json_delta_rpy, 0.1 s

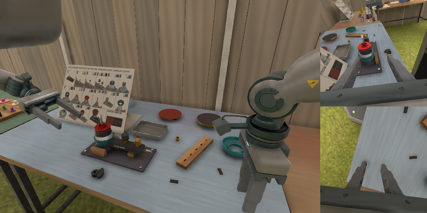R 221 -453 66, 0 1 -100, 98 20 0, 42. L 271 156 131, 0 -91 -40, -100 0 1, 78. Base. Camera -105 -379 431, 83 36 -42, 39 -92 -2

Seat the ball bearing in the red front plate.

{"right": {"position": {"x": -2.7, "y": -2.2, "z": -8.4}, "rotation": {"roll": 0.2, "pitch": 0.1, "yaw": -0.7}}}
